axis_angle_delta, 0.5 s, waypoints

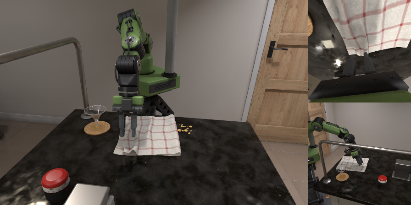R 402 475 961, 23 29 -93, -79 62 0, 26. Camera 683 976 1340, -55 -72 -42, -79 61 1

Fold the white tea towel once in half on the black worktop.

position: 1.6 1.0 -4.0; rotation: -0.41 0.91 0.00 4.2
